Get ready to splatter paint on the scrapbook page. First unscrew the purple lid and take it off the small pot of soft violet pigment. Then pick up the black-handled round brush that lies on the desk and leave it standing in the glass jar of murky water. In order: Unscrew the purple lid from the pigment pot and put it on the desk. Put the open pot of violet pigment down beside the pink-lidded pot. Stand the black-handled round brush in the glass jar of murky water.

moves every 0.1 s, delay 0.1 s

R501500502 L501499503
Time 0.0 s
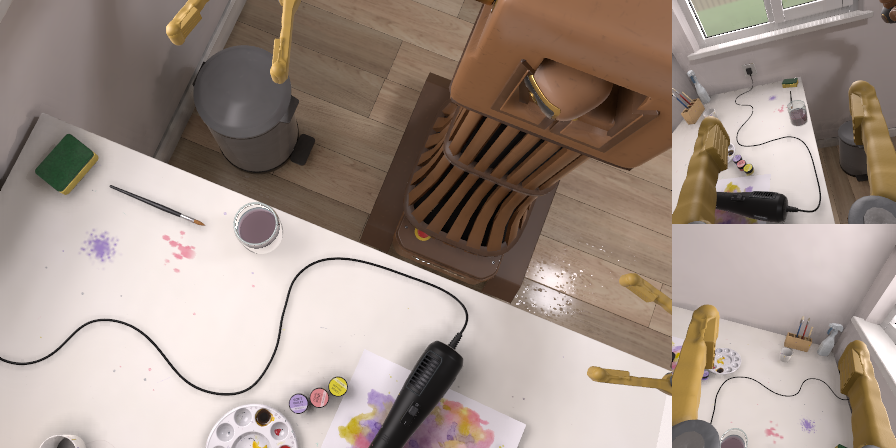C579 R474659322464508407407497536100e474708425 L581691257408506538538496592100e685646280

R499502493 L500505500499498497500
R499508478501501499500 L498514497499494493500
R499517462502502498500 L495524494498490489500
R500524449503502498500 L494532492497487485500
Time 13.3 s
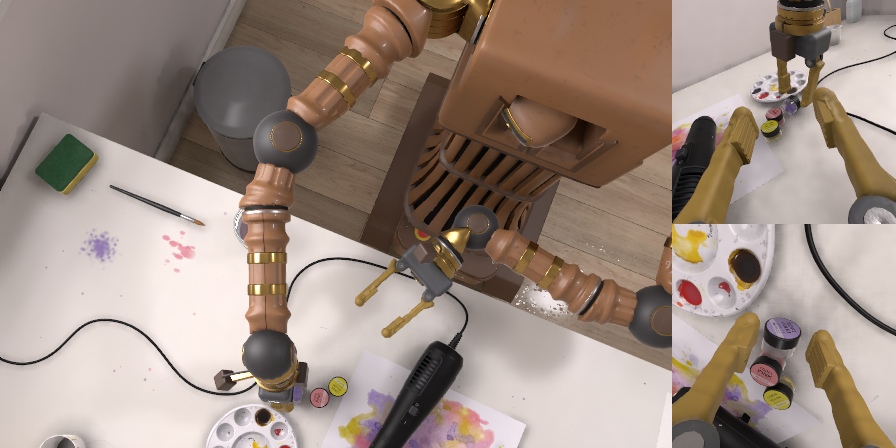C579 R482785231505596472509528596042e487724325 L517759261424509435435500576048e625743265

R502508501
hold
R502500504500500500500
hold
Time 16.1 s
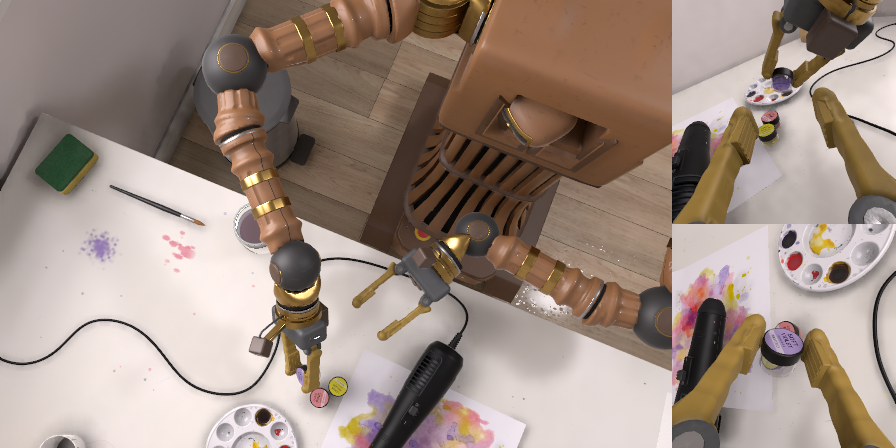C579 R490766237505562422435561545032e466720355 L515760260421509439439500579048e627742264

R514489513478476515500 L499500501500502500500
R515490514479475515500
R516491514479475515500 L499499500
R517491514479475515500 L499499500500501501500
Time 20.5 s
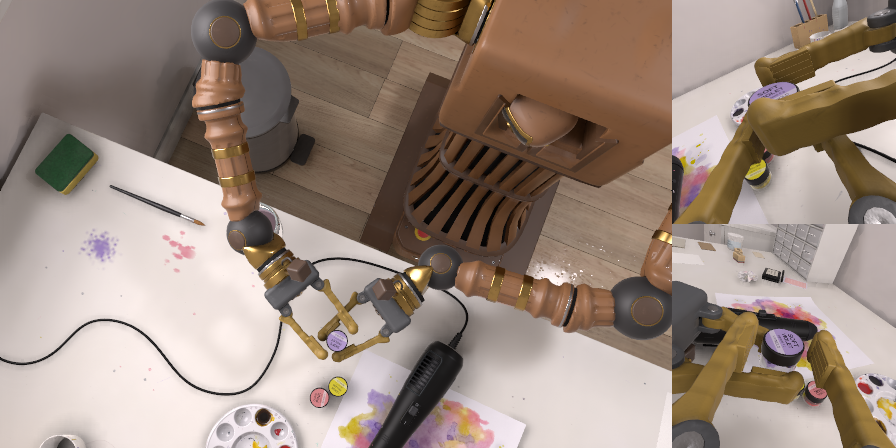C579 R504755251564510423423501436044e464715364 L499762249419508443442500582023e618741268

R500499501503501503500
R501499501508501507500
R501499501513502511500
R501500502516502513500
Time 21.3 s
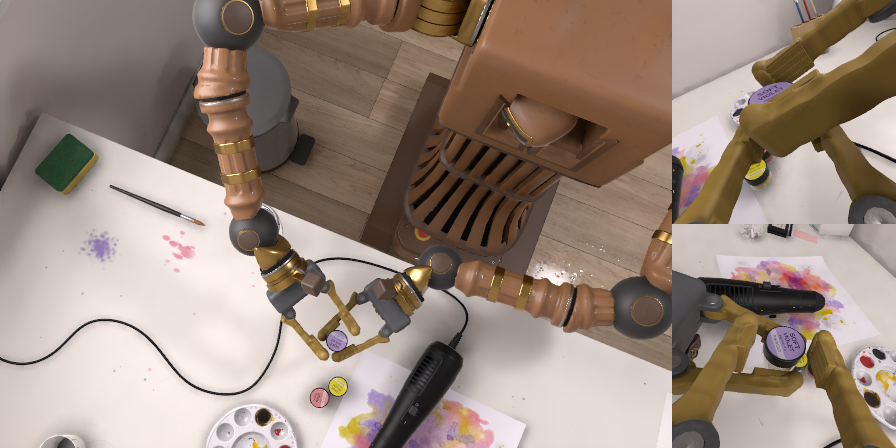C579 R504755251556543429421501439044e471693360 L499762249419508443442500582023e618741268

R498499503518503515500
R499499502519504514500
R499499502519506513500
R499499502519507513500
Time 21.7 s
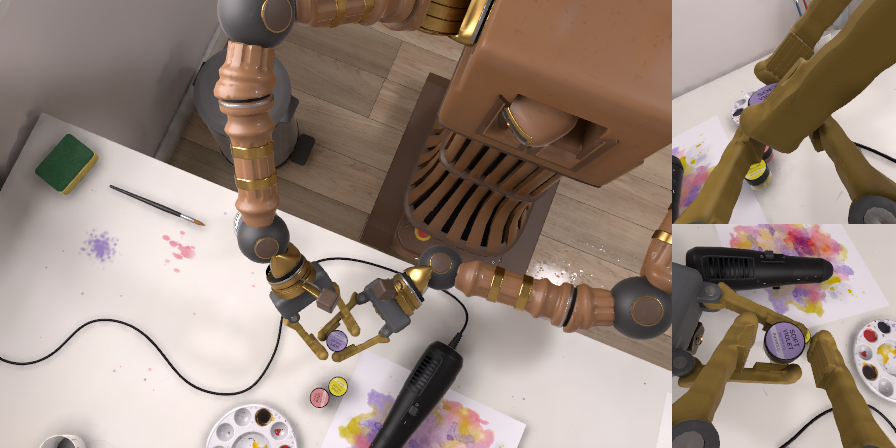C579 R504755251544565438418501442044e485676352 L499762249419508443442500582023e618741268

R499499502518507513500
R500500502518506513500
R500500502519506512500
R500499502519506512500
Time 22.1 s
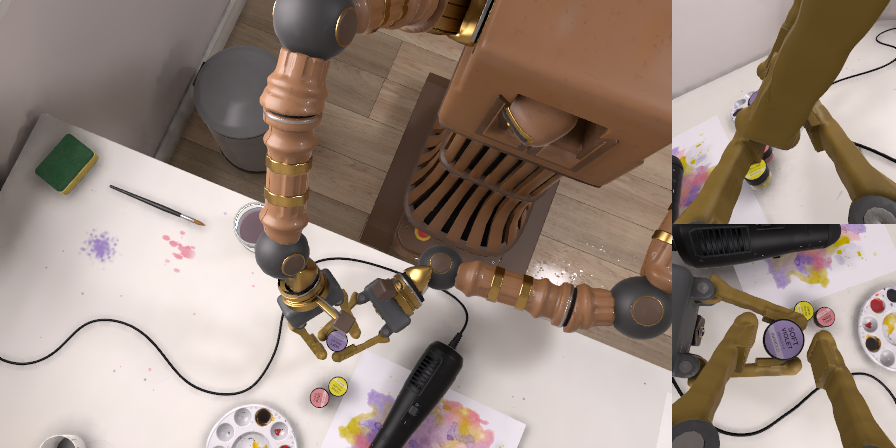C579 R503755251530582451414501449044e504665342 L499762249419508443442500582023e618741268

R500499502519507511500
R500499503518509510500
R500500503518511509500
R500500503518512508500
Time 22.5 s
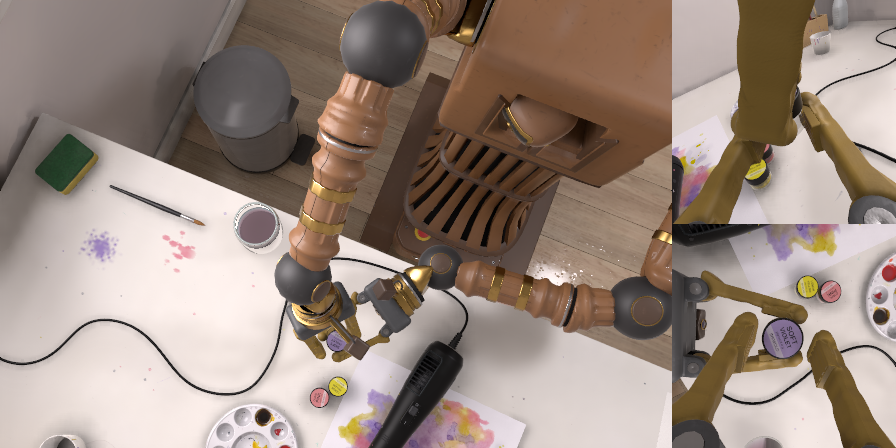C579 R503755251516593468410501457044e521664333 L500762249419508443442500582023e618741268

R500500502518513507500
R500499502518513507500
R501499503518513507500
R501499503518512507500
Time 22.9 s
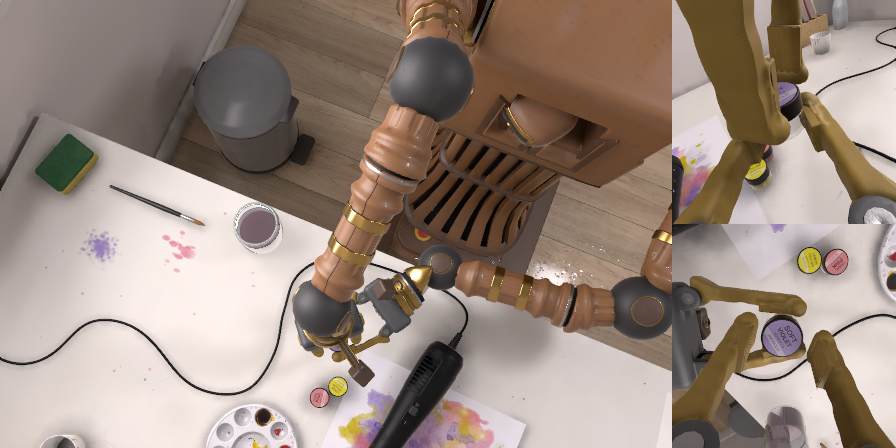C579 R503755252505599487404501471044e533669325 L499762249419508443442500582023e618741268

R502500503515518505500
R501501503509527503500
R501501503504528501500
R501500503501520501500
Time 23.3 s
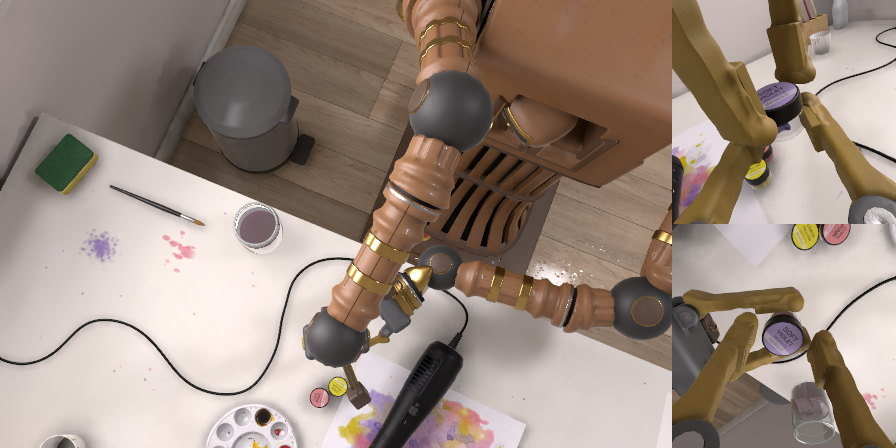C579 R503756252500600500400500496044e538675320 L500762249419508443442500582023e618741268

hold
hold
hold
hold
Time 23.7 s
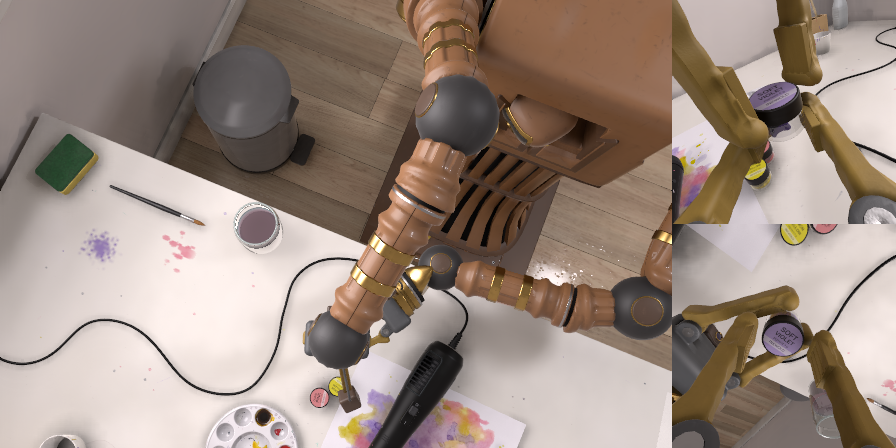C579 R503756252499600500400499505044e539675319 L499762249419508443442500582023e618741268

R501499502500500500460
R501499502500500500460
R501499502500500500460
R500499502499500500467
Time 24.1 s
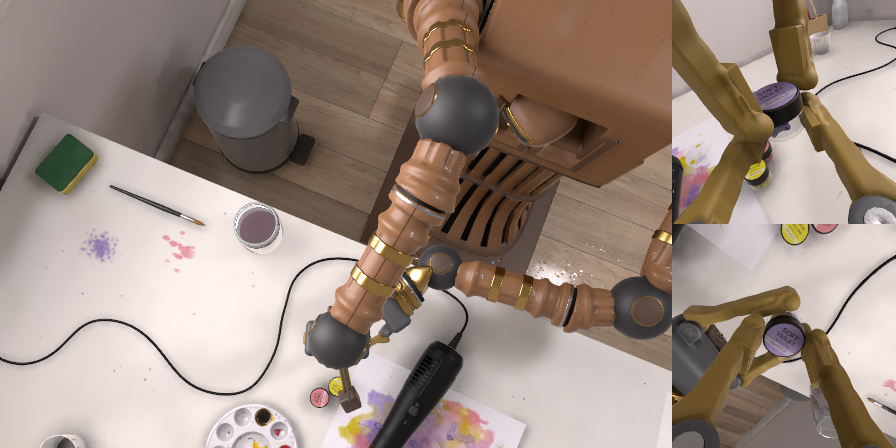C579 R503756252499600500400499505032e539675319 L499762249418509443442500582023e618741268

hold
hold
R500499502500497500500 L501499502500501500500
R500499502500486500500 L501499502500502500500
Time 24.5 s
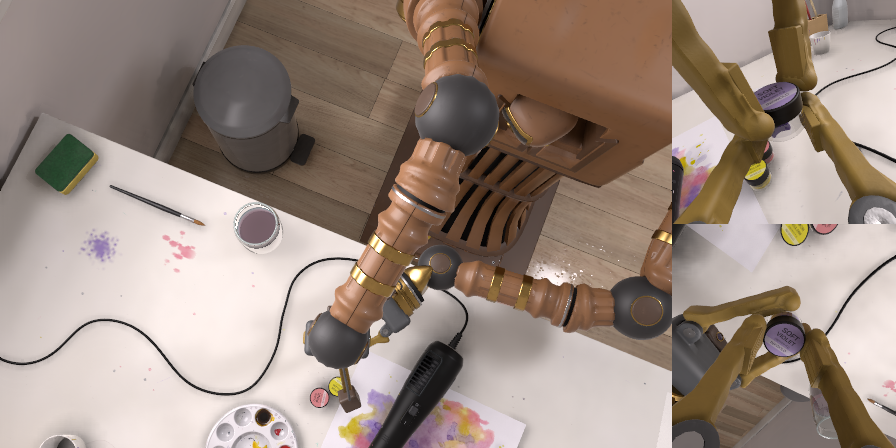C579 R503756252499600500400499504032e539675319 L499762249418509443443500582023e618741268

R501499502500472500500 L501499502500504500500
R500499503500454500500 L500499503500507500500
R501498502500440500500 L500498503500510500500
R501498502500432500500 L500498503500511500500
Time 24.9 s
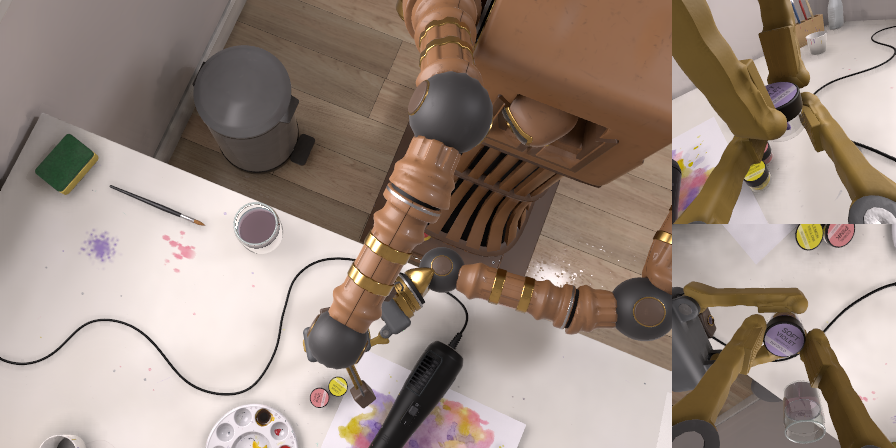C579 R503756252499600500407499463032e536674320 L499762249416509447447500585023e619741267

R501498502500430499500e469513497 L500498503500511500500
R501499502500430499500 L500499503500510501500
R501499503500431499500 L500499503500510501500
R501498502500431499500 L500498503500510501500
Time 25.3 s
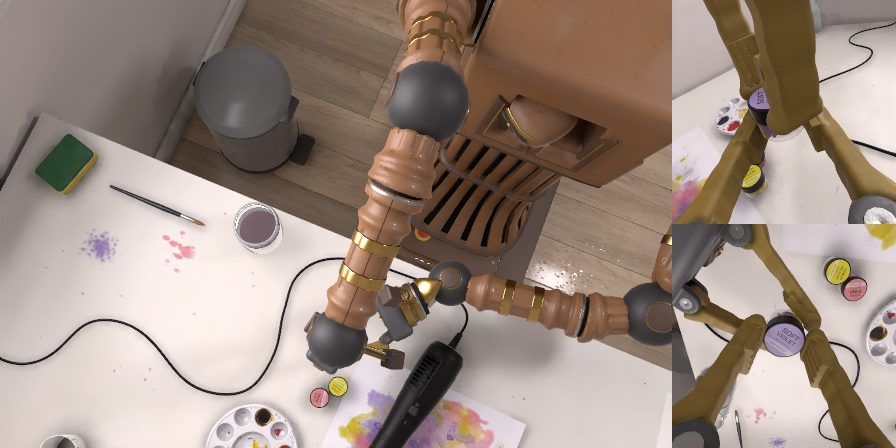C579 R503756252500600500462499408031e528672323 L499762250410509458457500591023e623740265

R502498503500430499500 L500498503500510500500
R501498503500430499500 L500498502500510500500
R501499503500430499500 L500499502500510500500
R501499503501430500500 L500499502500510501500
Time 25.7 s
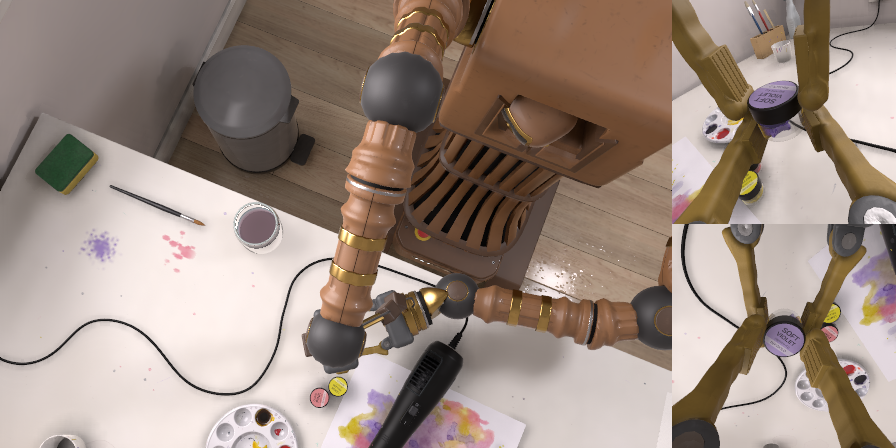C579 R503755252500600499540499408031e521672325 L499762251406509468468500595023e625740264

R501499503501430500500 L500498502500509501500
R501499503501430500500 L500498502500509501500
R501498503501431500500e476525491 L500498502500509500500
R501499503501431500500 L500498503500510500500
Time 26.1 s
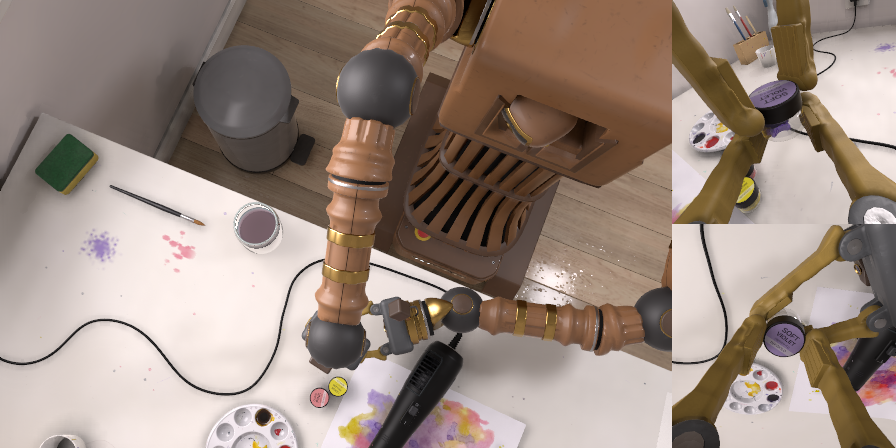C579 R503755252500600500594500465031e515674327 L499762251403509479479499598023e627741264

R501499504501431500500 L500498503499510500500
R501499504501430500500 L500498503499510500500
R501499504501430500500 L501498503499510500500
R501499503501430500500 L501498502500509500500
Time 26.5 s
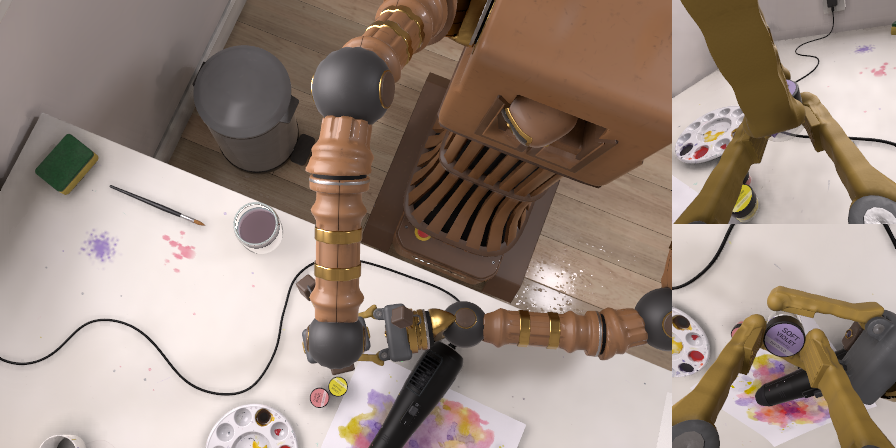C579 R503755252501600500591500542031e508676328 L499761252401509490490500600023e629744264

R500499503501430500500 L501498502500509500500
R500499503501430500500 L501498502499509500500
R500499503500430501500 L501499503499510500500
R500498503500431501500 L501498503499510500500
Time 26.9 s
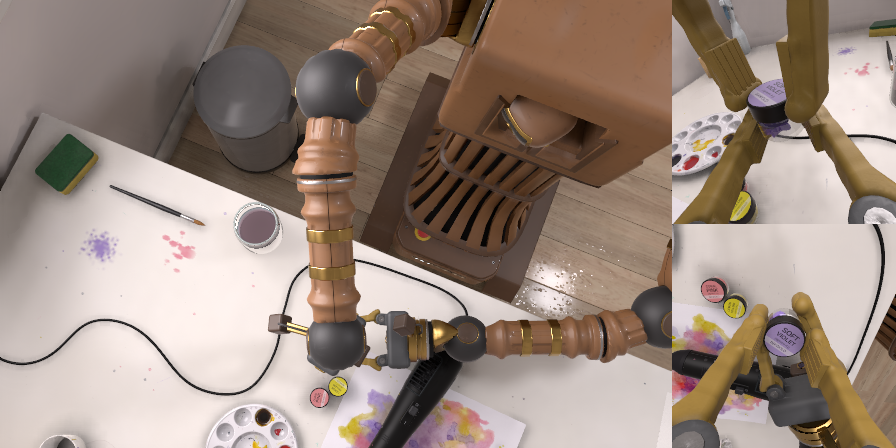C579 R503755252500600500533500595031e503679329 L498761252400509501501500600023e629747265

R500498503500431501500 L502498503500510500500
R500497503501430501500e491526488 L502499503500509500500
R500496503501430500500 L502499503500509500500
R500496503500430500500 L502499503500509500500
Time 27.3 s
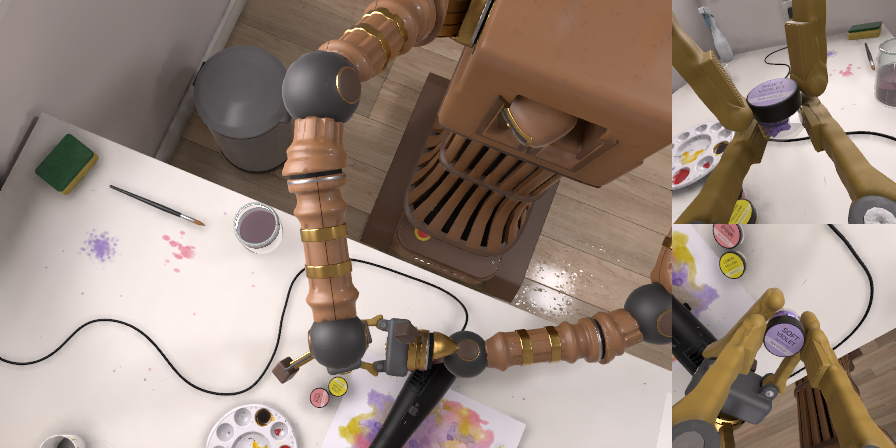C579 R503755252499600500455499589031e499683329 L499761252401508512512500599023e627750267

R500496502500434500500 L502500503500509500500
R500496502500452500500 L502500503500507500500
hold
hold
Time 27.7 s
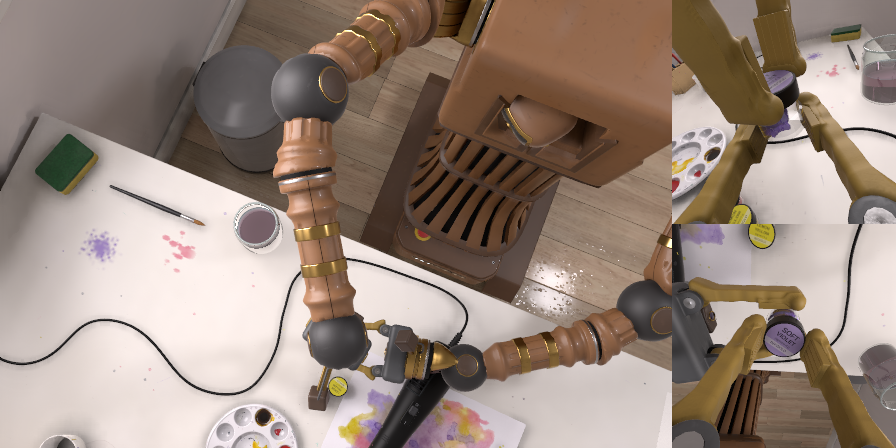C579 R503754252500600500412500548031e496685330 L499762253403508521521500598023e625751268

hold
hold
hold
hold
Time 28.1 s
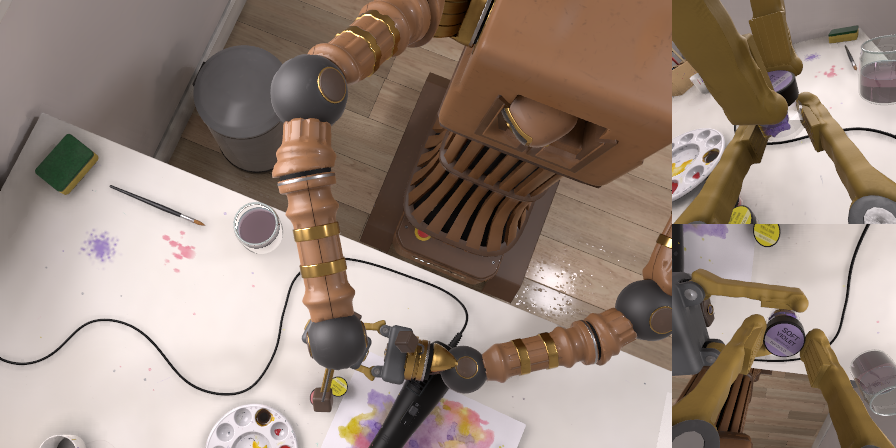C579 R503754252500600500411500546031e496685330 L499762253403508521521500598023e625751268

hold
R496490507
R491483513 L502498501
R480485524 L506498492
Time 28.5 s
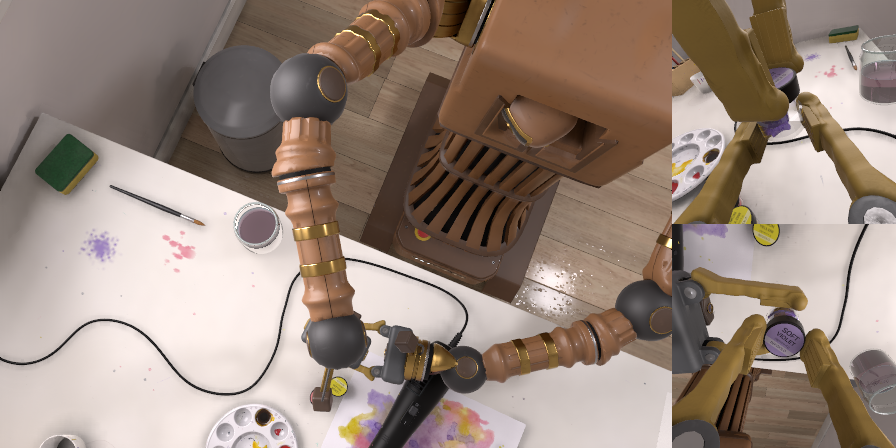C579 R502752253500600500411500547031e496684331 L499762253403508521521500598023e625751268

R473496532 L511498482
R477518527 L514498475e489502505
R486539516 L513498476
R496556507e494533482 L510499484
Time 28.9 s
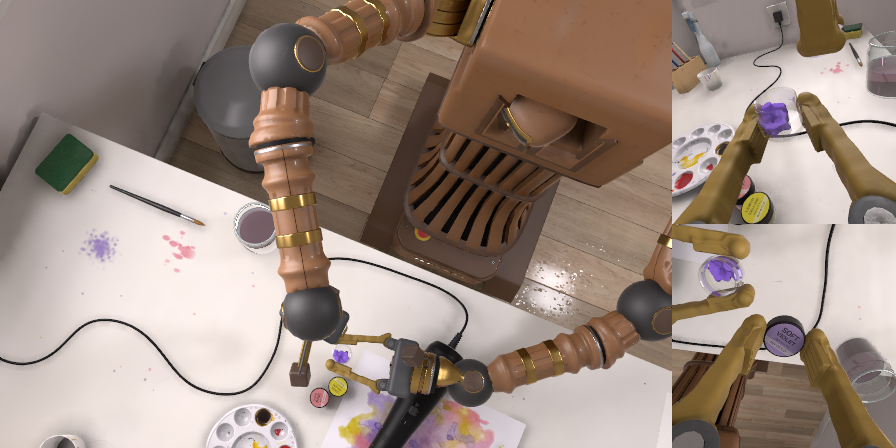C579 R495755261500600500412500547031e489683338 L502761246403508521521500598023e625751268

R500564503e496538477 L506499492
R500565503e498540476
R501562503e500539476
R501551502e502535478
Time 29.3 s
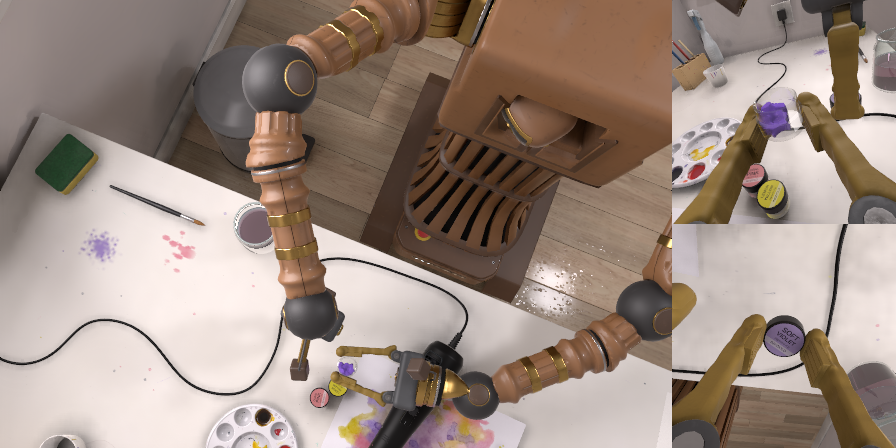C579 R494776261500600501412500547031e487692334 L503762243403508521521500598023e625751268

R501540502e503532480
R501528502
R501521502
R501512502
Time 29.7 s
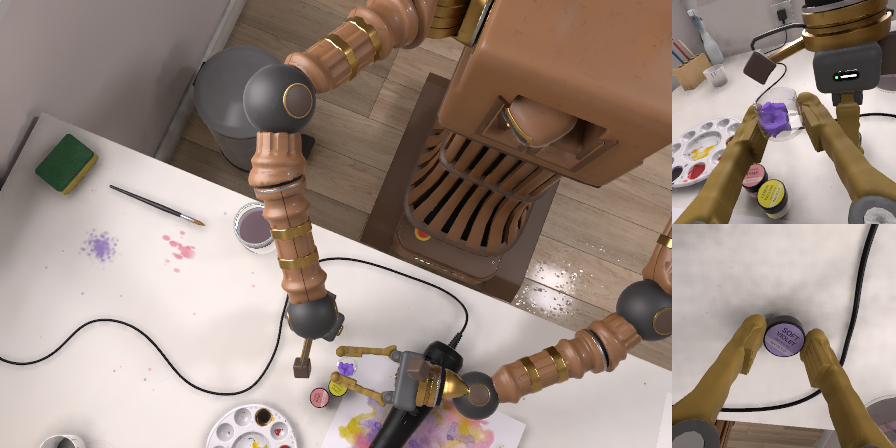C579 R495788261500600501412500547031e486698331 L503762243403508521521500598023e625751268

hold
hold
hold
R500499502500500500514
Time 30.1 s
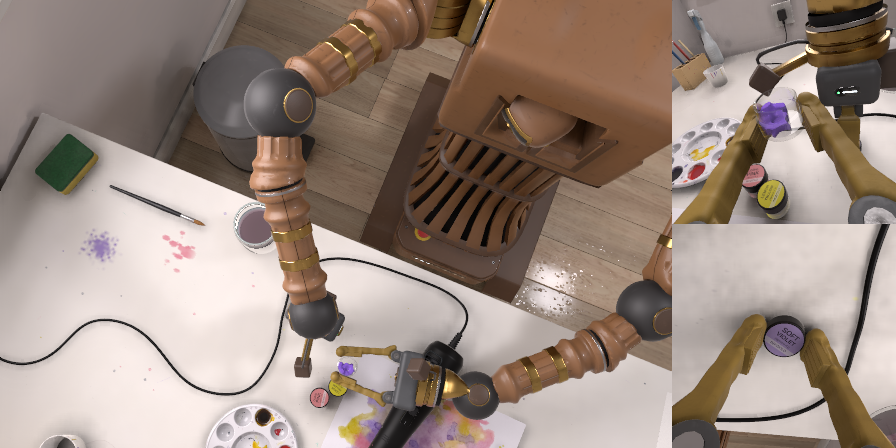C579 R495790261500600500412500547031e486699331 L503762243403508521521500598023e625751268

hold
hold
hold
R501496502499500501500
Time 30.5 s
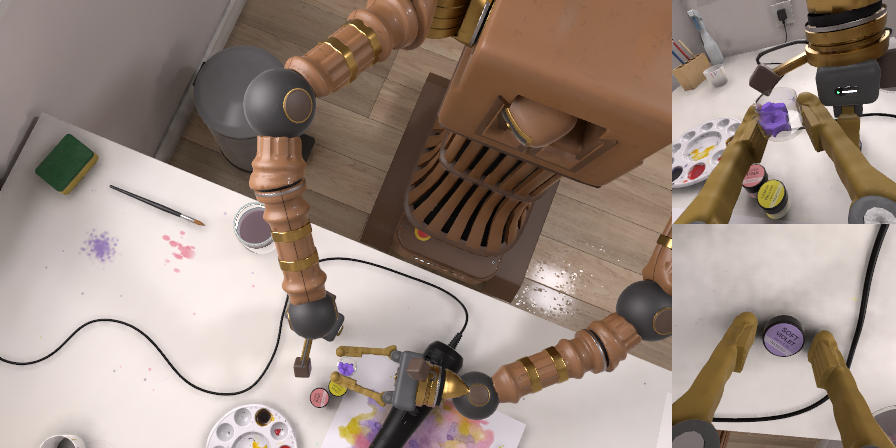C579 R494790261500600500411500547046e486699331 L503762243403508521521500598023e625751268

R500482501496498502500
R500465501493497503500
R501447499490495504500
R503437497488494504500
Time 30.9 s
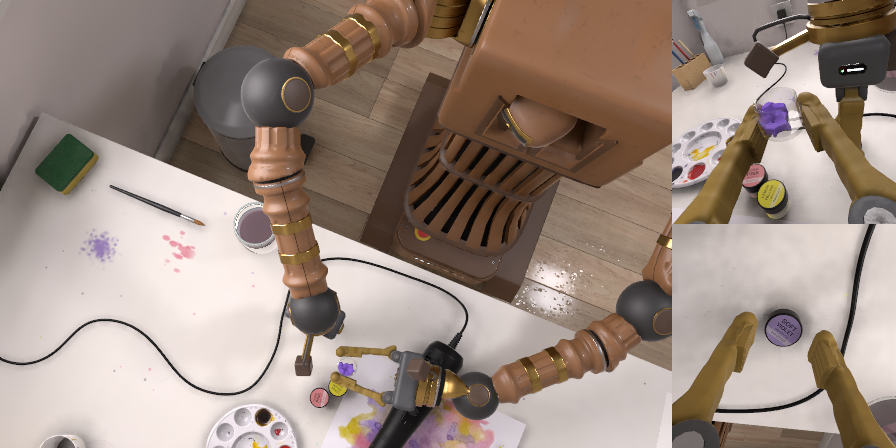C579 R494781261497600494410500544046e486692335 L503762243403508521521500598023e625751268

R507437492485492505500
R511442488483491506500e504481511
R516451483481491507500
R519457479480490507500
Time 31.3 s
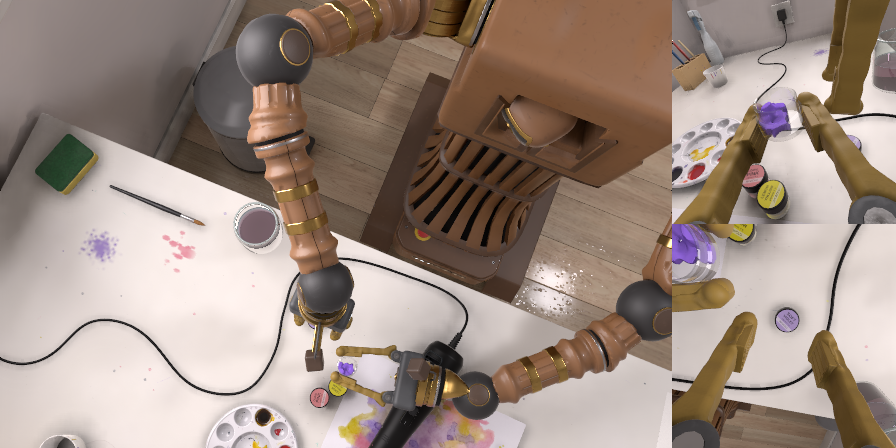C579 R497762257493597475406502535046e486682343 L503762243403508521521500598023e625751268

R522462476480490507500
R523465475480490507500
R521473477481490506500
R518482480483491505500
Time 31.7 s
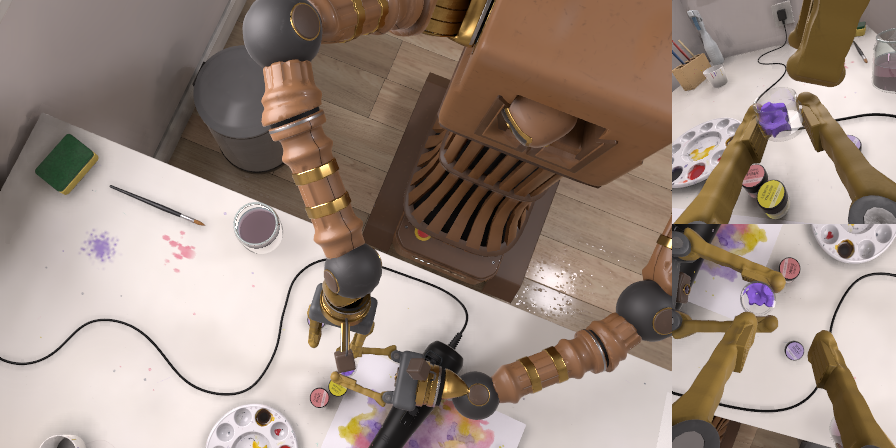C579 R504750248489588453403501524046e490676346 L503762243403508521521500598023e625751267

R513498484488494504500
R509512487
R505522491e502520474
R502525494e500522475
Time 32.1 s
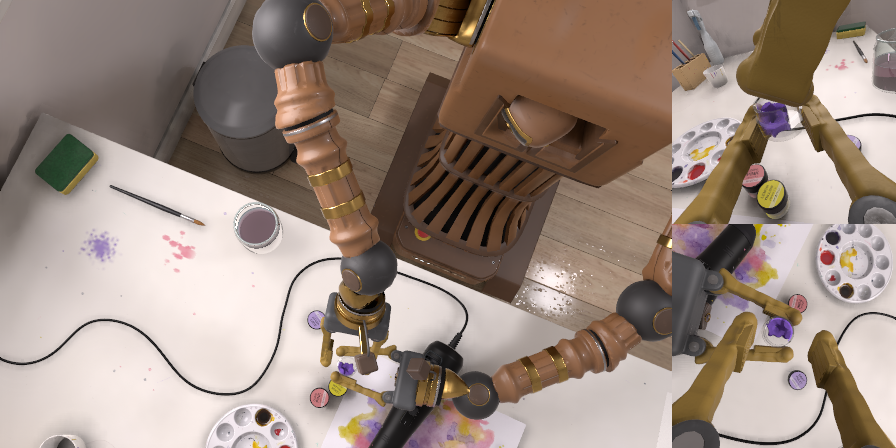C579 R507752243489582444402499519046e492675343 L503761243403508521521500598023e625751267

R501519498
hold
hold
hold
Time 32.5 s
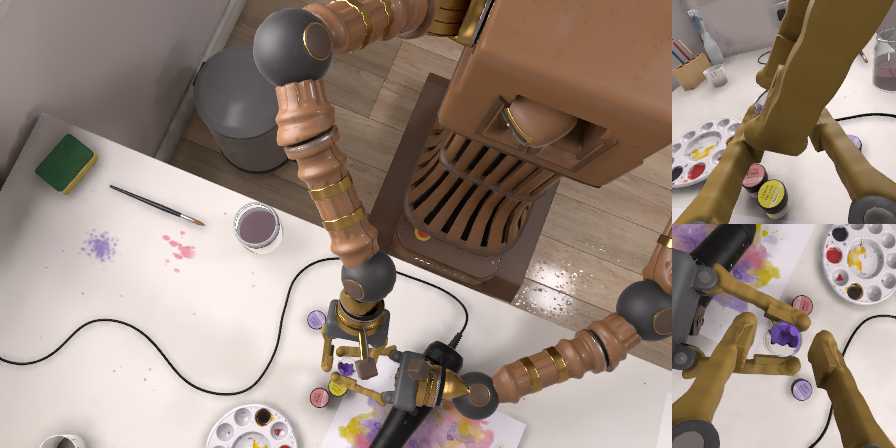C579 R507757242489582444402499519046e492677340 L503762243403508521521500598023e625751268

hold
R501499502500500500478
hold
hold
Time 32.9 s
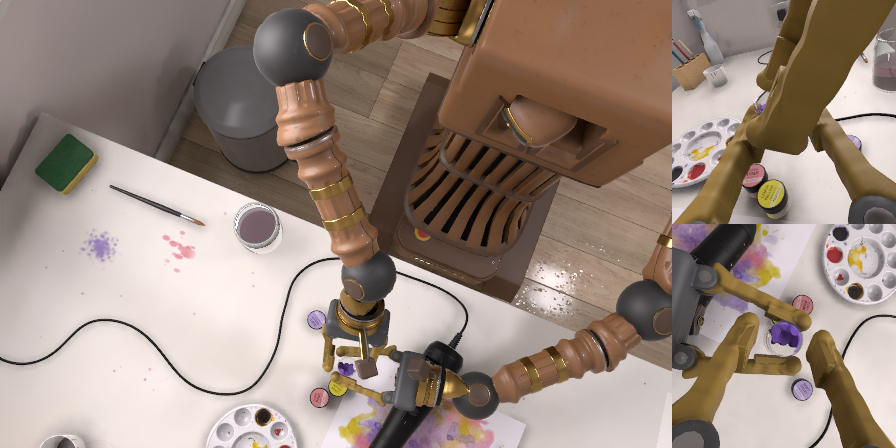C579 R507757242489582444402500519028e492677340 L503762243403508521521500598023e625751268

hold
hold
hold
hold
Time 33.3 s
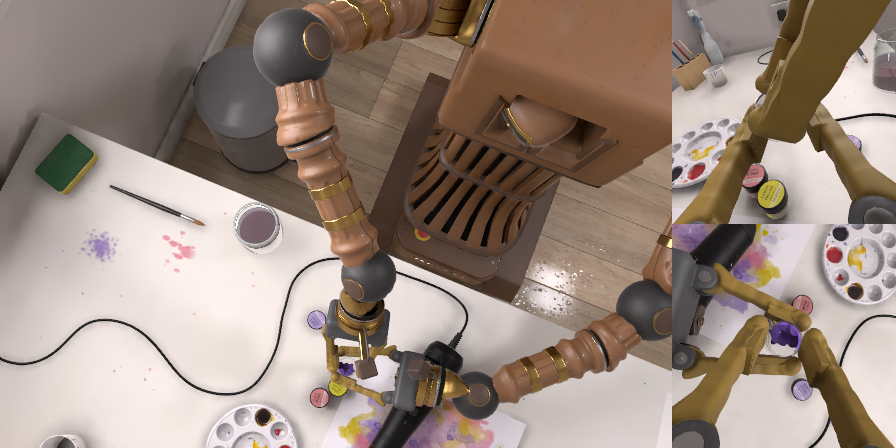C579 R507757242489582444402500519028e492677340 L503762243403508521521500598023e625751268

hold
L502498503499500500527
hold
hold
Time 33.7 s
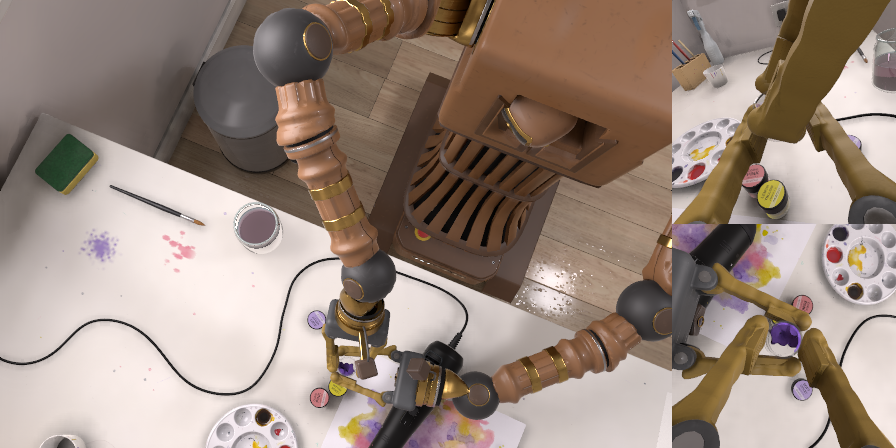C579 R507757242489582444402500519028e492677340 L503761243403508521521500598038e625751268

hold
hold
hold
L510497500
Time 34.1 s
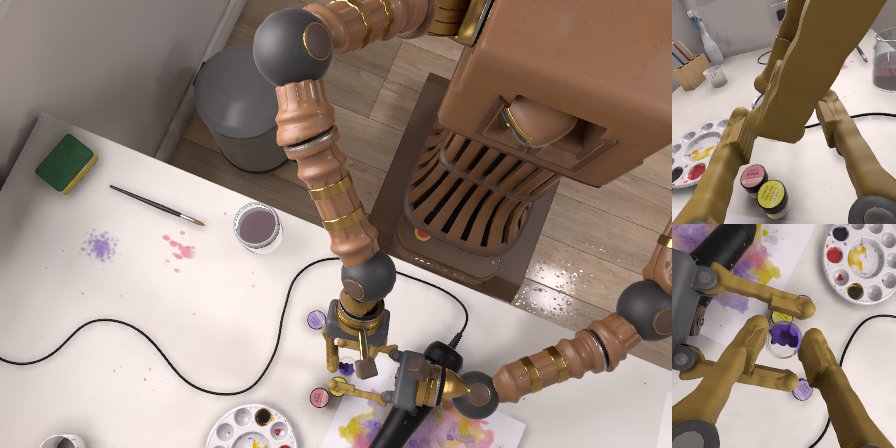C579 R507757242489582444402500519028e492677340 L503762243403508521521500598050e625751268

L525494497
L542491493
L554488492
R499501501500502500500 L559487494500497498500e552496489
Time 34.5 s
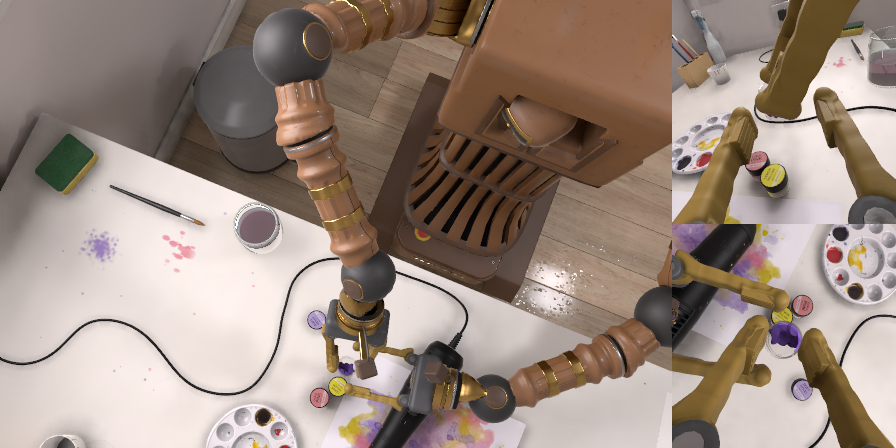C579 R507757242489582444402500519028e492677340 L514760241403508521521500598050e637750264

R496503498499506500500 L561487499501492495500e562487490
R491507495499511500500 L562488504502488492500e566474491
R487510491499516500500 L563488508502485491500e566461494
R483512489500520500500 L559489509502485491500
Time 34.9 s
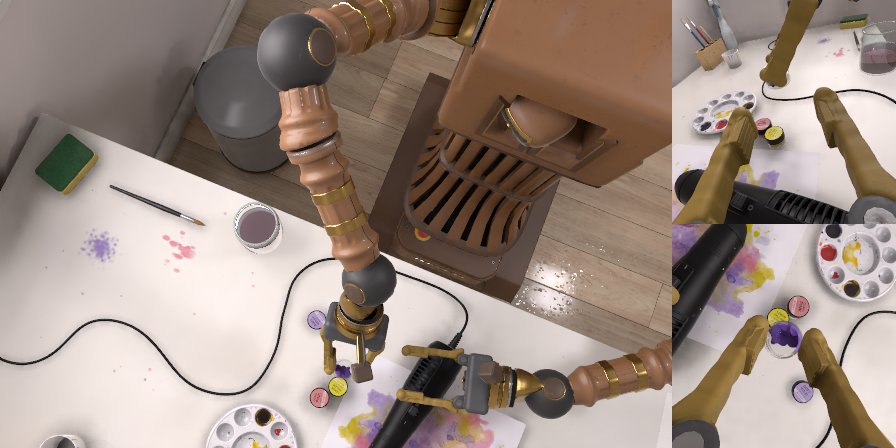C579 R505759240484582445404500528028e494678338 L534756241402515509509497600050e661741260

R482514488500522500500 L553490509502487491500
R481514487500524501500 L540491507502490493500
R480515487500524501500 L524494505
R480515486499524501500
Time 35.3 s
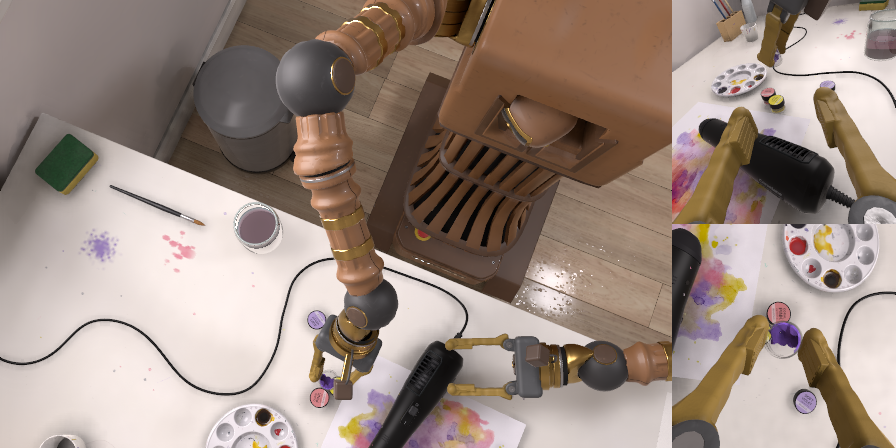C579 R498764235470582452415500553028e500681330 L548754243403523497495495600050e676724261

R481515487499524501500
R481515487499524501500
R481514488500524501500
R482514489500524500500
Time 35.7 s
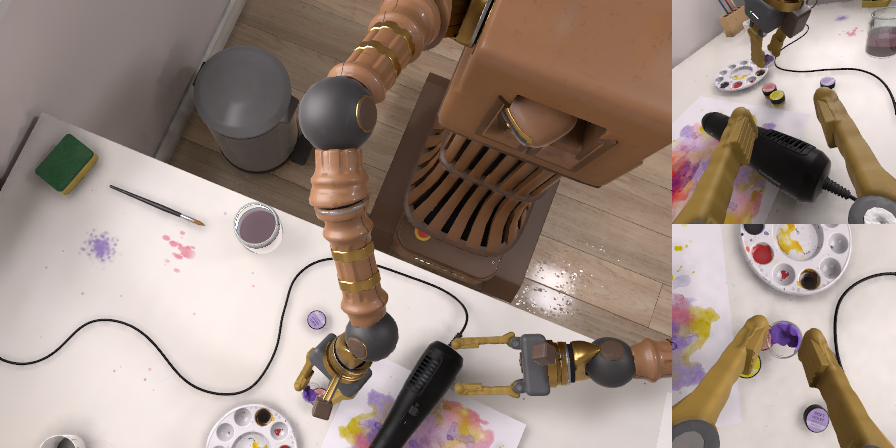C579 R491769229457582462433500574028e506688321 L549754243403524496495495600050e676723262

R484515491500523500500
R488520494499519500500
R492527496499512501500
R496531499e508549480
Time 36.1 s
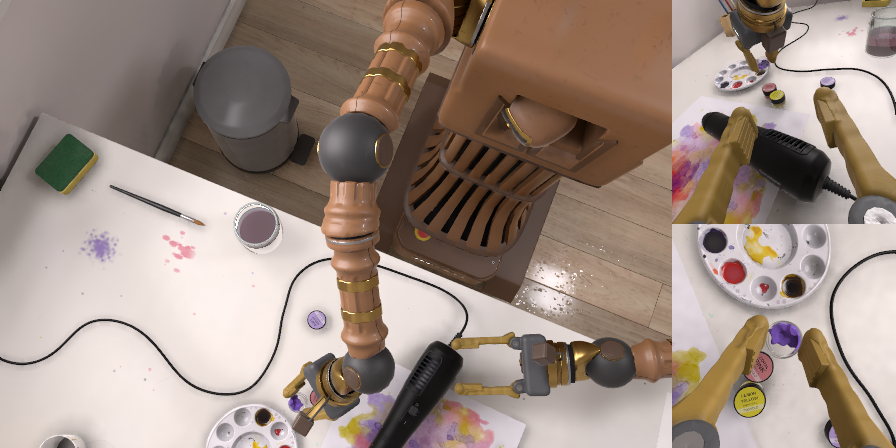C579 R487776226450582473451500587028e511698314 L549754243403524497495495600050e676723262

R498530501
R500525502
R501519503
R502513503
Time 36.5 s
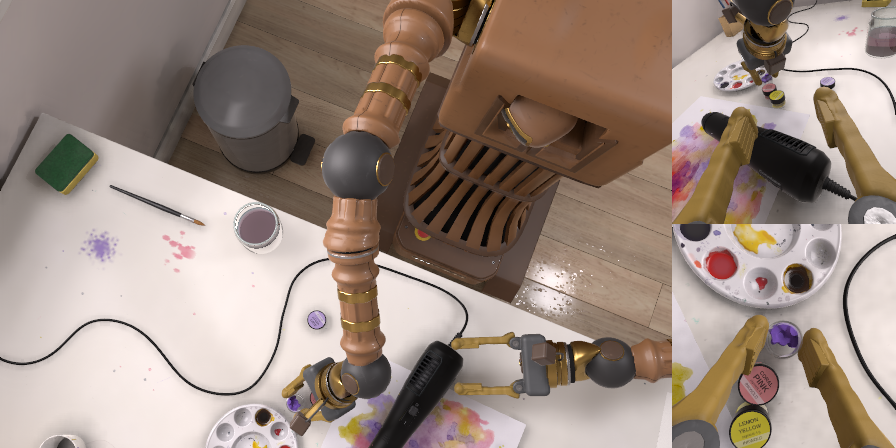C579 R486785225449582473453499588028e512705311 L549754243403524497495495600050e676723262

R501506503500500500500
hold
R501499504
hold
